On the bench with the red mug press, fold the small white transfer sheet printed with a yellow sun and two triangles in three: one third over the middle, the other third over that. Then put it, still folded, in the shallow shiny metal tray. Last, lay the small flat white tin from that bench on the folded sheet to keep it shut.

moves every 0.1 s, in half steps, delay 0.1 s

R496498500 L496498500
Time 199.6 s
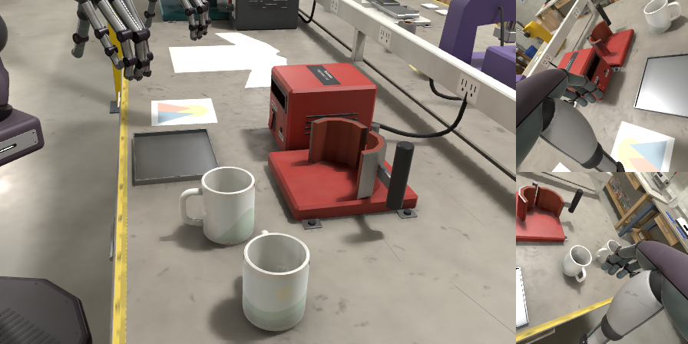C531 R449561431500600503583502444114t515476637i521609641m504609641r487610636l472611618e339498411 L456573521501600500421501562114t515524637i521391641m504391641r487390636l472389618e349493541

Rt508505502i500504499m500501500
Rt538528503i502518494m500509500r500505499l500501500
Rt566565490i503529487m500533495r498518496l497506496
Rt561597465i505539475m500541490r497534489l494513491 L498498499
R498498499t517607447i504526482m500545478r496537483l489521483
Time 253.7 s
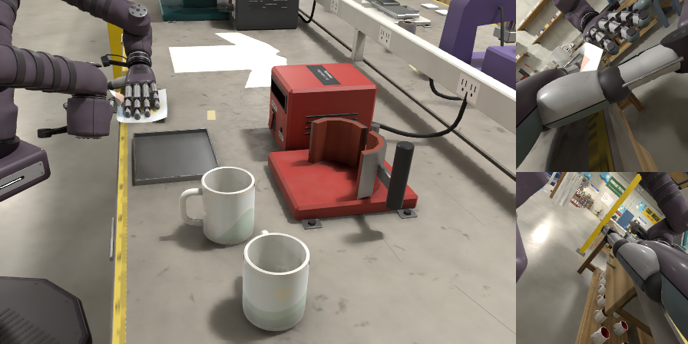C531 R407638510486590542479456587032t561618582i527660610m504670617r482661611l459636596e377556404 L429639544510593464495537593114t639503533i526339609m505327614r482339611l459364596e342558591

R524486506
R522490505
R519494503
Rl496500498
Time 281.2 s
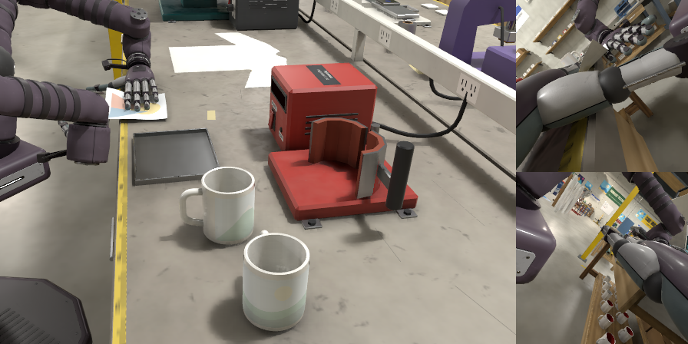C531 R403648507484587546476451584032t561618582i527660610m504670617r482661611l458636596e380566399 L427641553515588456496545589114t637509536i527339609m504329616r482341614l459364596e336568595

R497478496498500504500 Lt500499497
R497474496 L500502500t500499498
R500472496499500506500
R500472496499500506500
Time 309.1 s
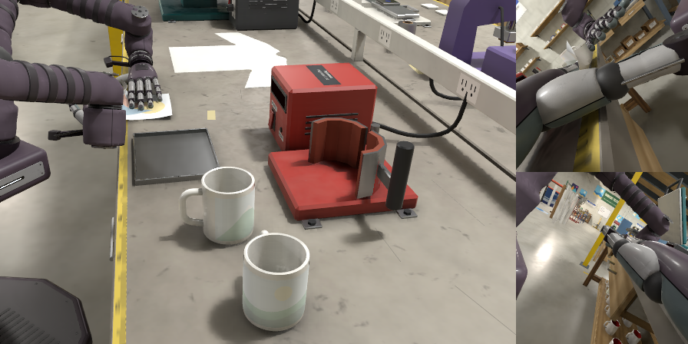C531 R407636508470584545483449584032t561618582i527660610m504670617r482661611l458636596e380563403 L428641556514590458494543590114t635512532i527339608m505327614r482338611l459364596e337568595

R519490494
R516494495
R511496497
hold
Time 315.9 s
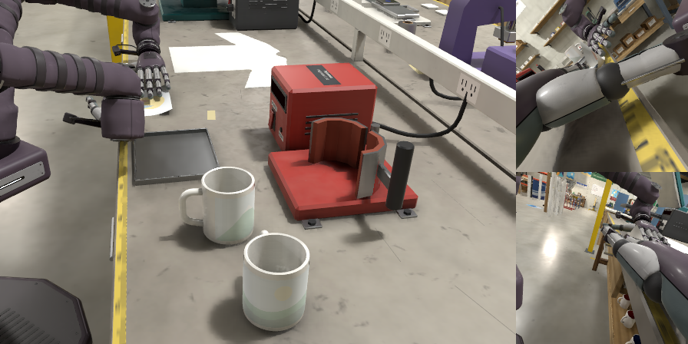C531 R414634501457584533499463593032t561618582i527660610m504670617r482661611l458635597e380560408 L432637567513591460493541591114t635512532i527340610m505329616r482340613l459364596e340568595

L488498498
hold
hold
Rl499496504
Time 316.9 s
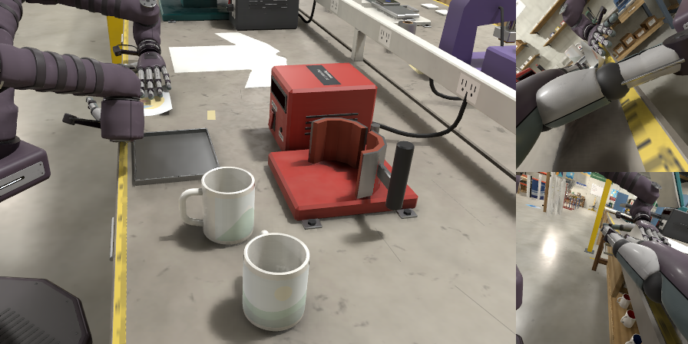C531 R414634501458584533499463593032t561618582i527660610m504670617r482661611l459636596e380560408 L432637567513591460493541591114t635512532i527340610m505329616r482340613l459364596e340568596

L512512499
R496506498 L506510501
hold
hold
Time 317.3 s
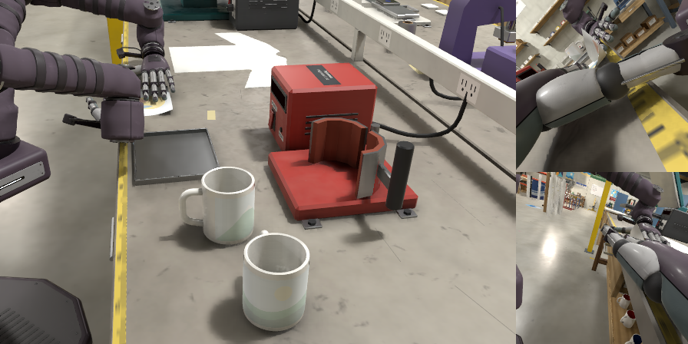C531 R414634501458584533499463593032t561618582i527660610m504670617r482661611l459636596e380560408 L435639566513591460493541591114t635512532i527340610m505329616r482340613l459364596e343570596

Rl498496505
R496506498
hold
hold
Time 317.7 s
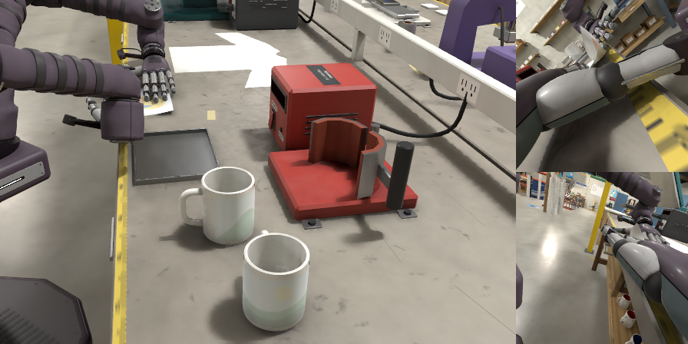C531 R414635501458584533499463593032t561618582i527660610m504670617r482661611l459637596e380560407 L435640567513591460493541591114t635512532i527340610m505329616r482340613l459364596e343570597

L498500499
R496506500l498495504 L498502499
L498504499
Rl498495505 L498506499
R496506498 L498506499
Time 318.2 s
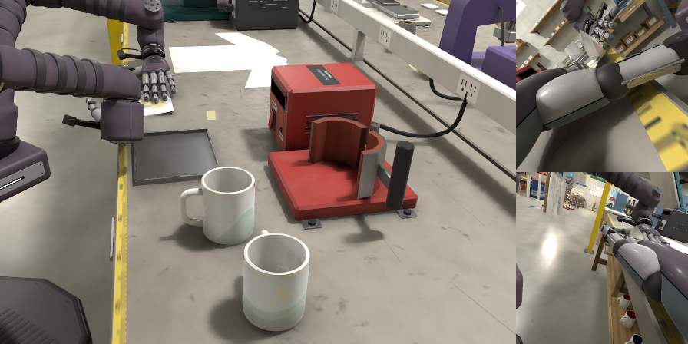C531 R414635501458584533499463593032t561618582i527660610m504670617r482661611l459637595e380560407 L435640567513591460493541591114t635512532i527340610m505329616r482340613l459364596e343570597

Rl498494506 L498506499
hold
Lt499501500
Lt499502501
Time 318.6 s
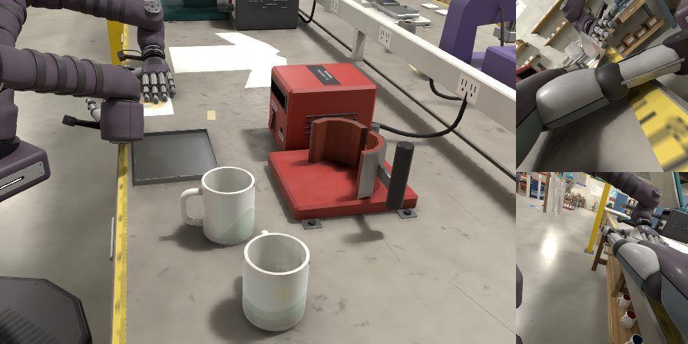C531 R414635501458584534499463593032t561618582i527660610m504670617r482661611l459637595e380560407 L435641567513590459493542591114t635512531i527339609m505328615r482339612l459364596e343571597

Rl498494506 Lt499502503
Rl498494507 Lt499502503r500500499
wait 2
R498504499l498493507 Lt499502501
R497500501 L499506497
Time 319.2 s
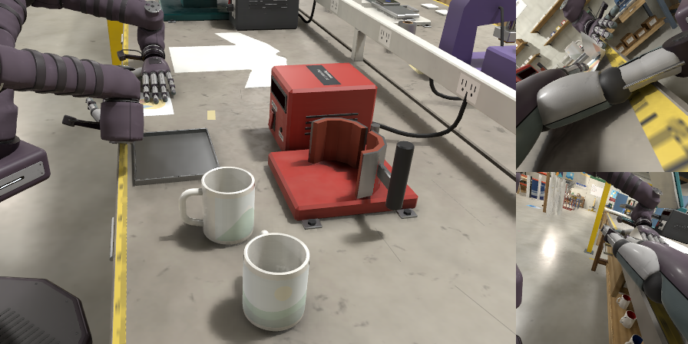C531 R414635501458584534499462593032t561618582i527660610m504670617r482661611l459637596e380560407 L435641567513591460493541591114t634513531i527340609m505328616r482340612l459364596e343571597

R499496502495500502500 L499504497t499501500
R501492503492500498500
R501494507494500495500
R501498516497498489500 Lt500501501
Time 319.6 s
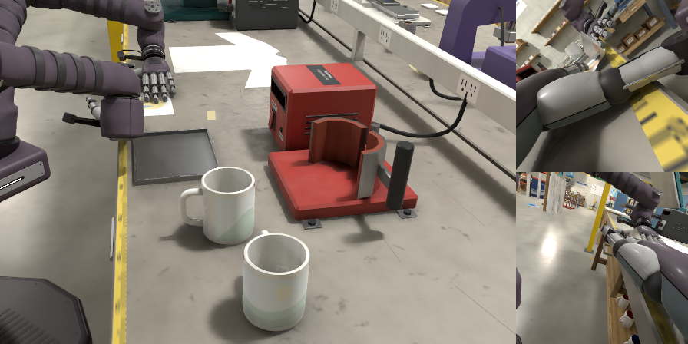C531 R414634501459585533499464593032t561618582i527660610m504670617r482661611l459634599e380559408 L435641567513590459493542591114t633513529i527340609m505328616r482340613l459364596e343571597

R499506524502496488500l498497503
R499508531502496488500l498498501 Lt500501500
R498510535504494488500l498500500
R497510537503496486500l499501499 Lt499501501
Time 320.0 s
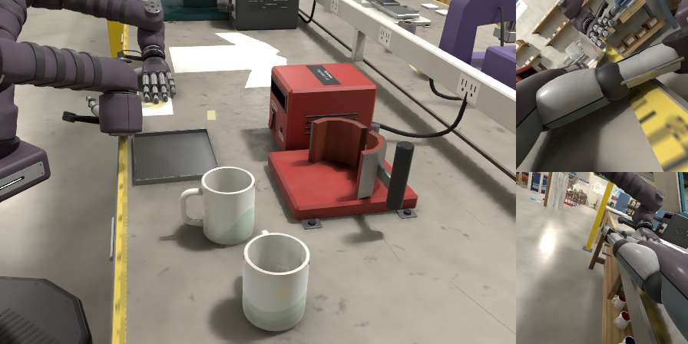C531 R415634505464587533495463593032t561618582i527660610m504670617r482661611l458632600e380559409 L435641566513590459493542590114t634513529i527340609m505328616r482340612l459364596e343571597

R495510536503496486500l500501498 Lt499501502
R496508534504496484500l501501498 L498504499
R498508533504496484500l501502498
R500508534504498484500
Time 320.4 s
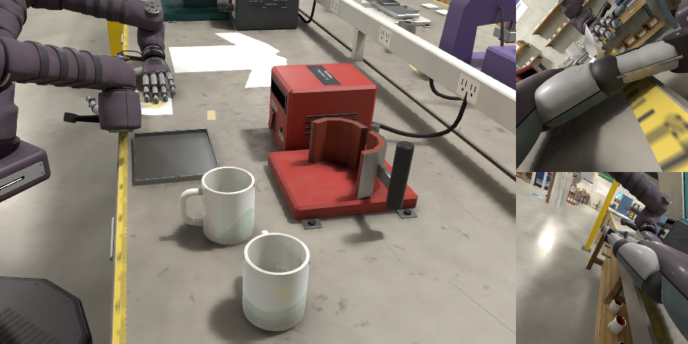C531 R415636511471589535490461592032t561618582i527660610m504670617r482661611l458635597e381559412 L435641566514590459493542590114t633514531i527340609m505328616r482340612l459364596e343572597

R502508530502498483500l500501499
R504510527501500485500
R503510520502500488500l500501499
R502508514503500490500r499500500
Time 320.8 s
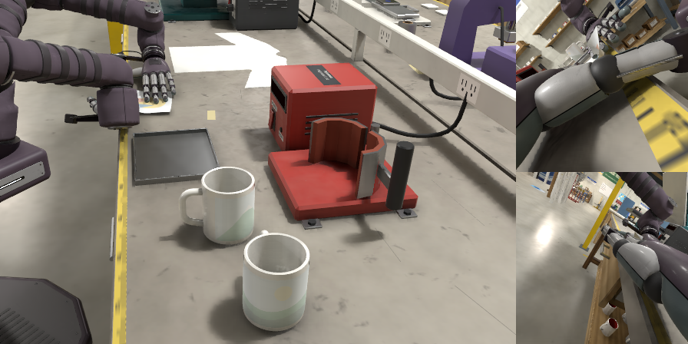C531 R416638515478591536486461591032t561618582i527660610m504670617r483662610l458636596e382560413 L435641567514590459493543590114t633514531i527340609m505328615r481340612l459364596e343572597

R502508510l501501500 L498504499
R500504504500500496500
Rr498499502
Rr497499502l501500499 Lt499502503
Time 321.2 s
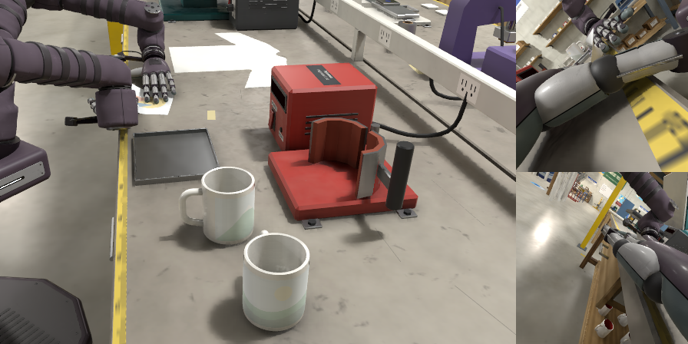C531 R416639516481591537485460590032t561618582i527660610m504670617r484662610l458637596e382560413 L435641567514590459493543590114t633514531i527340609m505328615r481339612l459364596e343572597

Rl501500500 Lt498503506
Rr496497503 Lt498504508
Rl501500500 Lt497504508
R499500497498500504500 Lt497504508
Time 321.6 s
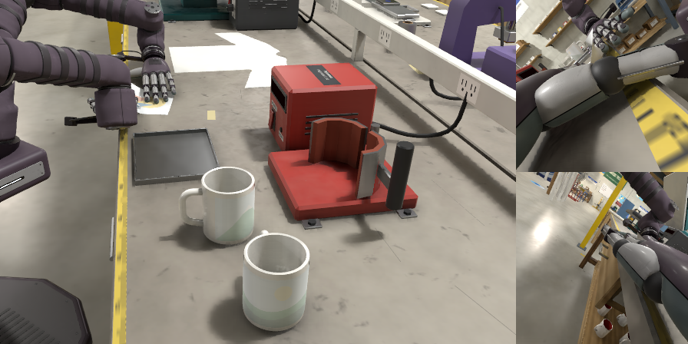C531 R416639516481591537484460590032t561618582i527660610m504670617r483662610l458636596e382560413 L435641567514590459493542590114t632516535i527340609m505328615r481339612l459364596e343572597

R497498492497500505500r497498502
R496496486495502509500r496498502l502499500
R494494481496504512500 L499504497
R492492476495504513500r497498502
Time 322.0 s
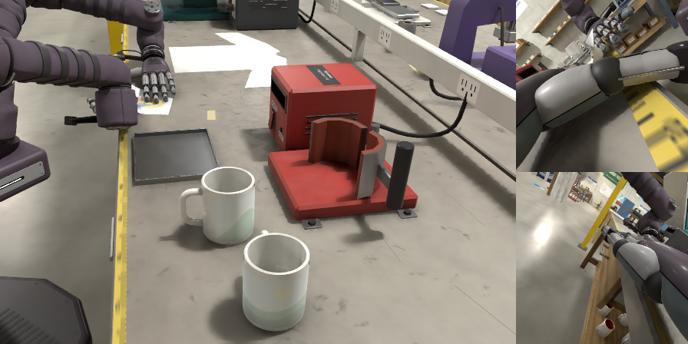C531 R416639515479591536485460591032t561618582i527660610m504670617r482661611l459636595e382560413 L435641567513590459492542590114t630518538i527340609m504328615r481339612l459364596e343571597

R492492473496506516500l501500501
R492494473497506514500l501499502
R492496473497508514500l501499502 L501502498
R491498475497508510500l501499502
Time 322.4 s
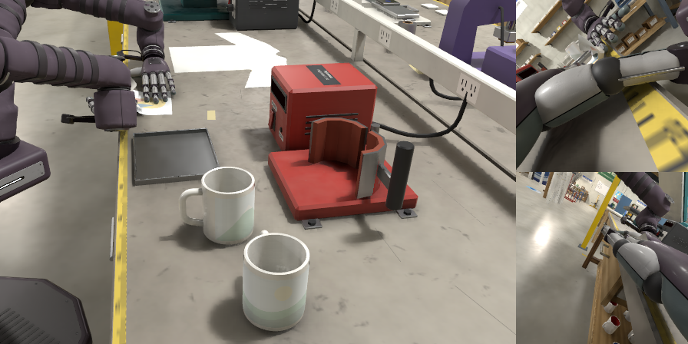C531 R414637511473590536492461592032t561618582i527660610m504670617r481660612l459637595e381559411 L435641566513590459493542591114t630518539i527340609m505328615r482339612l459364596e343571597

R491498477498508508500r499500501
R493498483499506506500 L500504500
Rr499499501l501498502
Rr500499500
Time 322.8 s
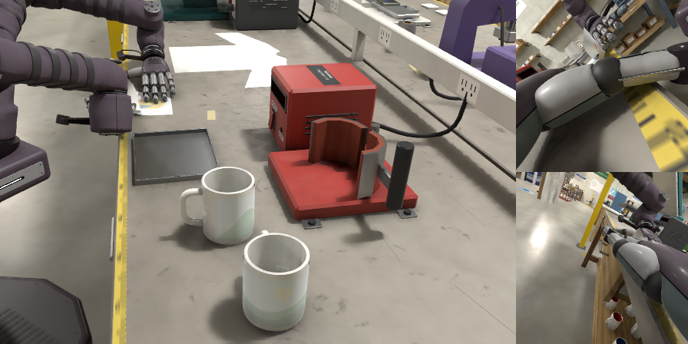C531 R413637509471589536496461592032t561618582i527660610m504670617r480660613l460636597e379558408 L435641567513590460493542591114t630518539i527340609m505328616r482340612l459364596e343571597

Rr501499500l499500500
Rr501499501l499501499 L501502498
Rr501499500
Rr500504493 L501504498
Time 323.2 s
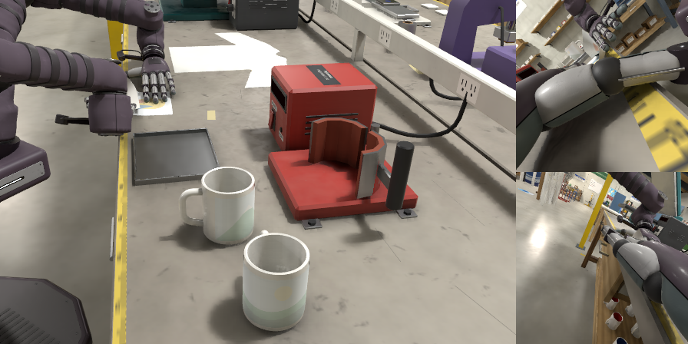C531 R413637508471589536497461592032t561618582i527660610m504670617r482658616l459636596e379558408 L435641566513591460493541591114t630519539i527340609m505328616r482340612l459364596e343571597

Rr499504492 Lt498503506
Rr499505491 Lt497503507
Rr500501497 L500502500
Rr500500501 Lt497503506
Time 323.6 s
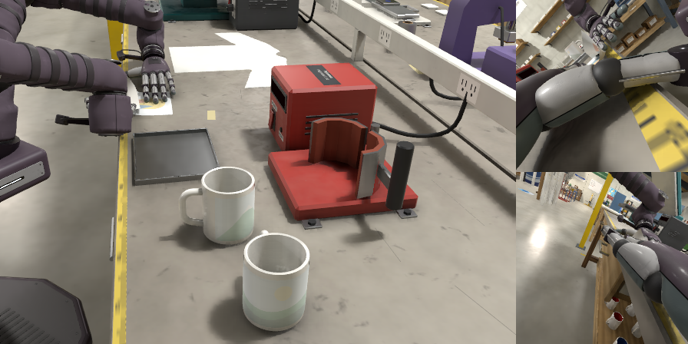C531 R413637508471589536497461592032t561618582i527660610m504670617r481662608l459636596e379558408 L435641566513591460493541591114t629519541i527340609m505328616r482340613l459364596e343571597

Rr500497504
R498498499498500504500r500499502
R496494498496500507500
R494492499495500513500 L501504498
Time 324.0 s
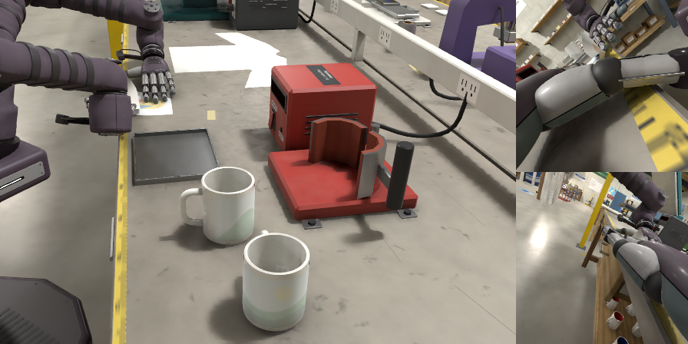C531 R413637508470589535497462592032t561618582i527660610m504670617r482661611l459636596e379558409 L435640567513591460493541591114t628520542i527340610m505329616r482340613l459364596e342570597

R492490498494502520500
R489488499494504524500
R485486499494508529500
R478486502497516528500 L501502498
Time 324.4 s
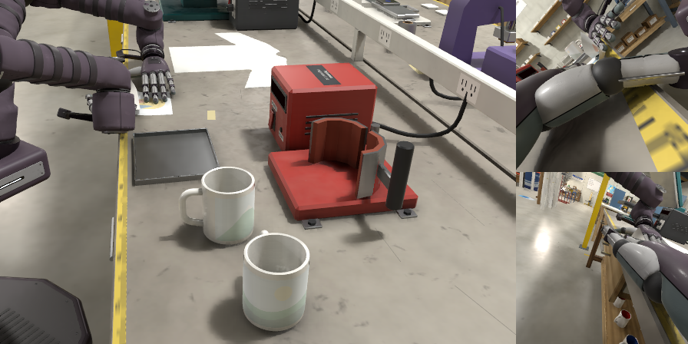C531 R412635508461586534503464593032t561618582i527660610m504670617r482661611l459637595e380557410 L435640567513591460493541591114t628520542i527340610m505329616r482340613l459364596e342570597

R474488507498522526500l499499501
R473492513499528520500
R475494518497532514500l500498502
R477498522497532505500 L503504499
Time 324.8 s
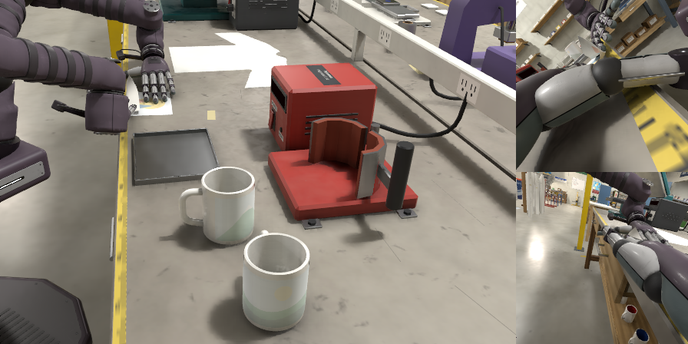C531 R408633510456581538516466593032t561618582i527660610m504670617r482661611l459638594e379556409 L435640567513591460493541591114t628520542i527340610m505329616r482340613l459364596e342570597

R481502524498534499500l499497503
R483508523497532492500
R484512521497530485500l499497504
R487516516495526479500
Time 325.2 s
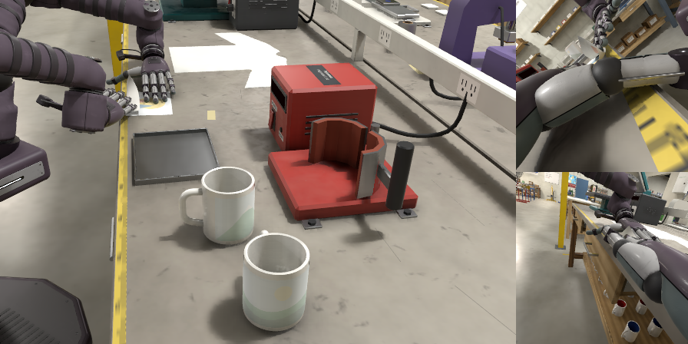C531 R405633515465582545533466588032t561618582i527660610m504670617r483661611l459637595e375551406 L435640567514591460492541591114t628520542i527340610m505329616r482340613l459364596e343571597

R493518510493522474500l499497504 L501502498
R499520506493518471500r497501500l499496504
R503520504491514470500 L501504498
R508520502490510472500r496500500
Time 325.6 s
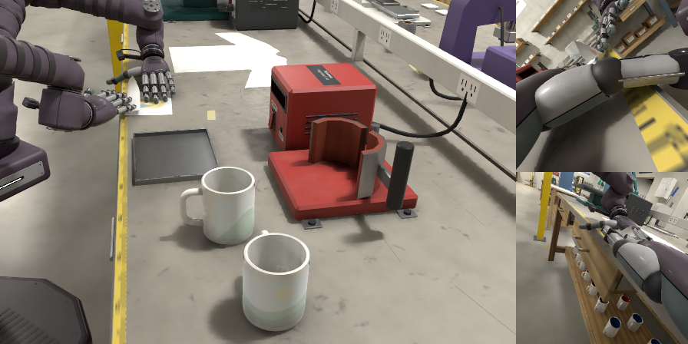C531 R405636517483587545536463585032t561618582i527660610m504670617r484663610l459636596e373549404 L435640567514591460492541591114t628520542i527340610m505329616r481340613l459364596e343570597

R509518500491506475500r496500499
R509516500492504480500r495500500
R507514499493504487500r495498501 L501502498
R505510498495502493500r496497503
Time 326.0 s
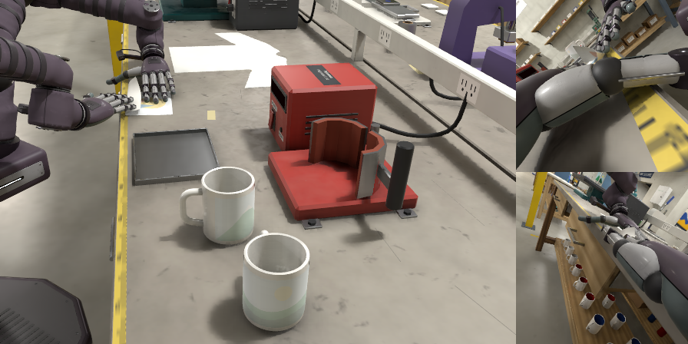C531 R406638517495590543533461586032t561618582i527660610m505671616r482664608l459636596e373549404 L435640567514591460492541591114t628520542i527340610m504329616r481340613l459364596e343570597

Rr497496503 L501504498
Rm499500500r498497504
R501504498r499497503
Rm498500500 L501502498
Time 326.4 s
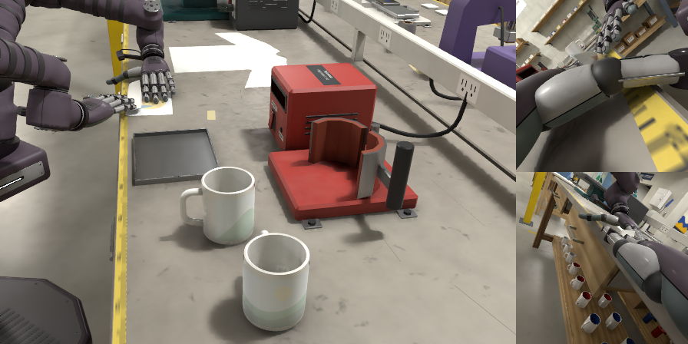C531 R407639517497591542533461586032t561618582i527660610m505671616r480662610l459636596e373549404 L435640567514591460492541591114t628520542i527340610m504329616r481340613l459364596e343570597

Rr500497503l499498502
L501504498
R501504498r501498503
hold
R501506498m497499500r502497503 L501502498
hold
Rr502497504 L501504498
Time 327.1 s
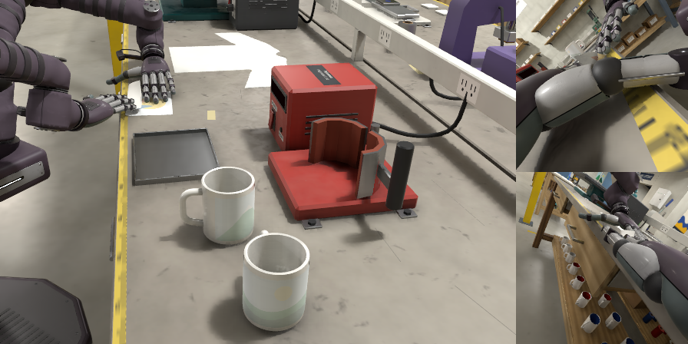C531 R407639517497591542533461586032t561618582i527660610m504670616r480662610l459636596e373549404 L435640567513591460492541591114t628520542i527340610m504329616r481340613l459364596e343570597

Rr502497504
hold
hold
Rr502496504 L503496499
Rm500500501 L503488499502502501500
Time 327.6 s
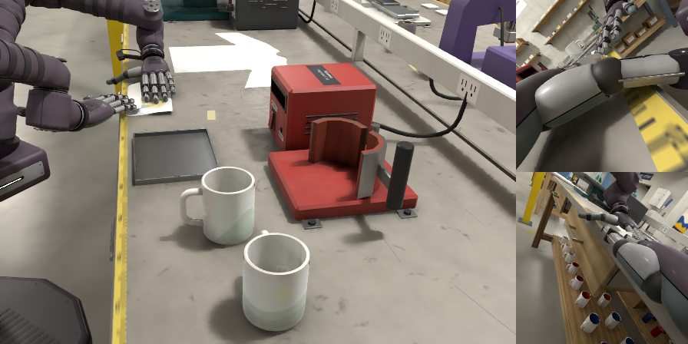C531 R407639517498591542533461586032t561618582i527660610m503670616r481662610l459636596e373549404 L435640567513591460492541591114t628520542i527340610m504329616r481340613l459364596e343571597

Rl498498502 L504474500505504503500
Rm501500501r502496505 L507462499506506505500
Rm501500500 L498500499500500500500
Rr501496505 L496510498
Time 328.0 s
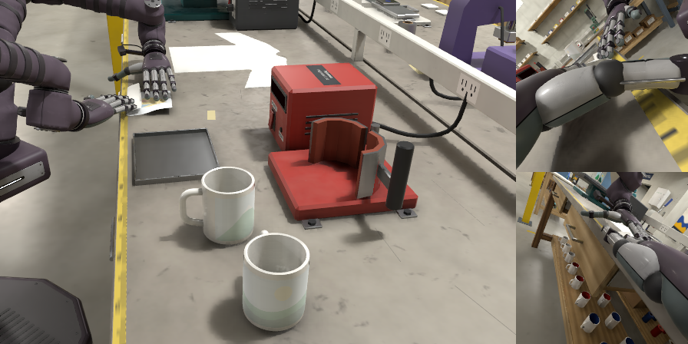C531 R407639517498591542533461586032t561618582i527660610m503671617r482662610l459636596e373549404 L436637567511592462493539592114t627522546i527340610m504329616r482342616l459364596e344568596

hold
hold
hold
Rr500495505 L502496501
Rl499498503 L506488501502502501500
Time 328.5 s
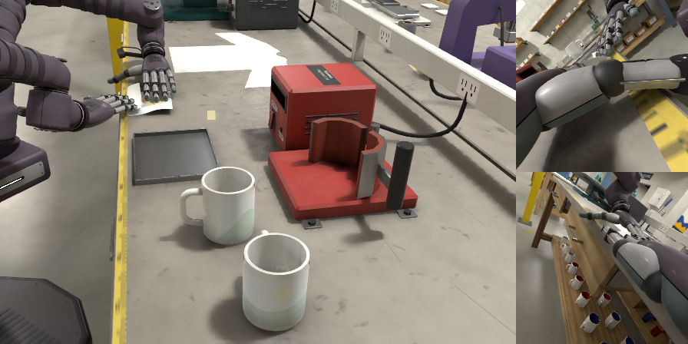C531 R407639517498591542533461586032t561618582i527660610m504671616r482662610l458636596e373549404 L435639567513591461492540591114t627522546i527340610m504329616r482342616l459364596e343570596

L512478504503502504500
Rr500495506 L516468504504504505500
Rl500499501 L526460507505506507500
L533456510505508507500
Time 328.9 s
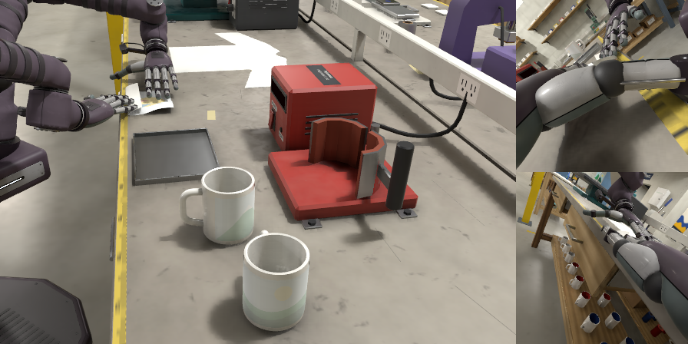C531 R407639517498591542533461586032t561618582i527660610m504671616r483662611l457637596e373549404 L437635568510592462493539592114t627522546i527340610m504329616r482342616l459364596e346567596

Rr499495506 L543462513505510507500
Rl501497502 L551474515504510505500
Rr499494506 L555486515503510504500
R498506499 L558494515504510502500
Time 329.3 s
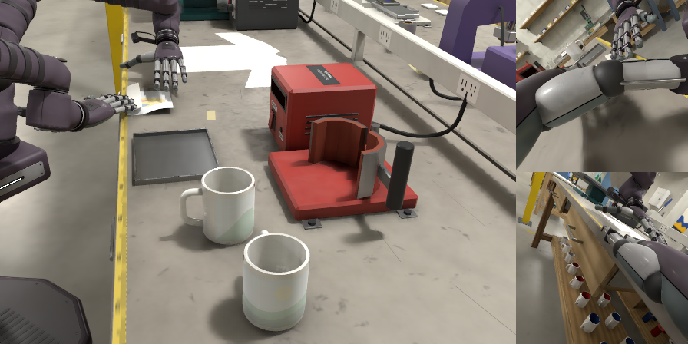C531 R407639517498591542533461586032t561618582i527660610m504671616r482662611l458636596e373549403 L444631570505593464497537593114t627522546i527340610m504329616r482342616l459364596e355567596

Rr499494506l501498502 L554498513504510502500
L551498511503508499500
L540498510503506499500
R496504498r498494506 L529498509
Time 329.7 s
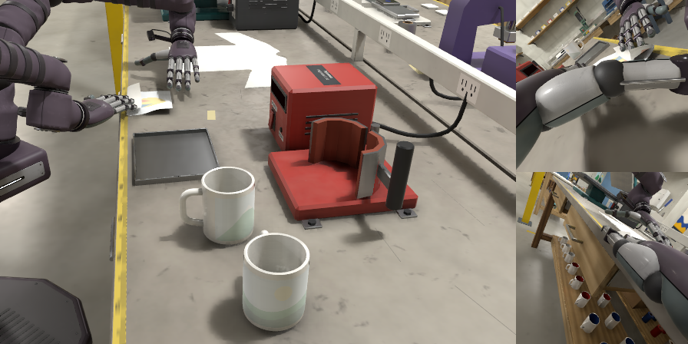C531 R407639517498591542533461586032t561618582i527660610m504671616r483662610l459636596e373550403 L451631572503593464500536593114t627522546i527340610m504329616r482342616l459364596e363569597

hold
Rr498494507l500499503
R498506499
Rr498493507
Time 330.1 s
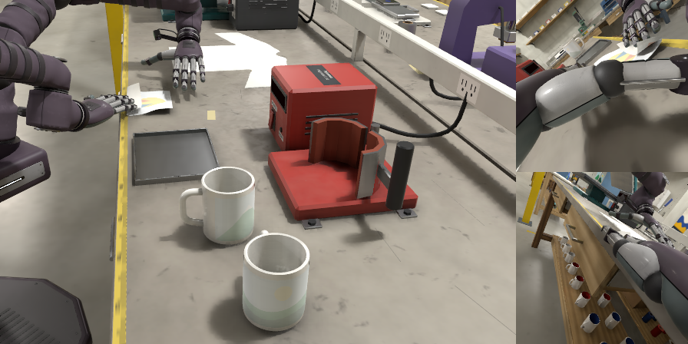C531 R407639517498591542533461586032t561618582i527660610m504671616r482662610l458637596e373549403 L454631573503594465502535594114t627522546i527340610m504329616r482342616l459364596e367571597

R498506499l500499501
Rl501500500
hold
L499498497500502500500
L505498496501504498500
R496504498r497493507l500500499 L511498492501506498500
